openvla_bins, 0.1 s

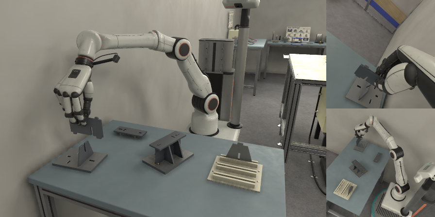R -290 40 909, 2 93 37, -32 36 -88, 0, tips 21 56 176, 33 77 178, 9 77 178, -15 61 79, -31 60 72. Base. Camera 547, -2 -93 -37

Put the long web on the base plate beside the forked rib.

118 131 133 129 127 128 0 128 128 128 128 128 128 128 128 128 128 128 128 128 128 128 128 128 128
